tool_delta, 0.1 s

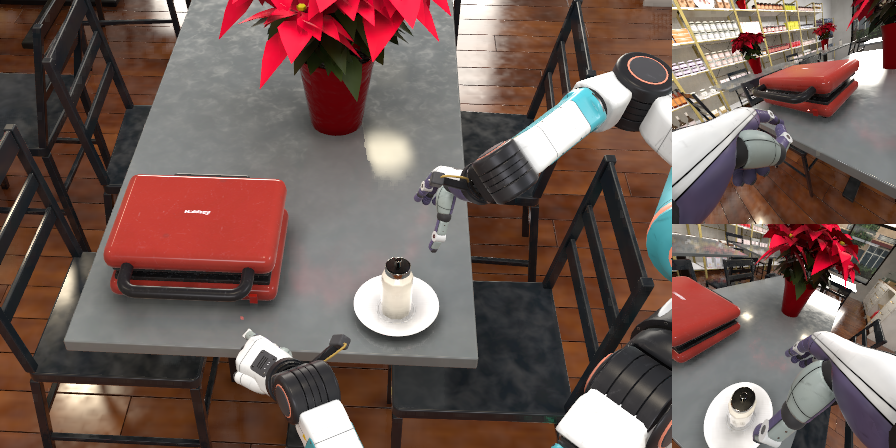R 143 970 1082, -34 94 -4, -11 0 99, 93, tips 15 -10 122, 21 104 119, 4 105 123, -13 105 119, -28 101 99. L -104 1112 897, 10 87 48, 82 20 -53, 0, tips 33 -78 94, 29 -110 115, 6 -29 74, -8 -26 69, -19 -29 65. Camera 1173, -1 67 74, 100 1 0

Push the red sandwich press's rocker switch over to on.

done
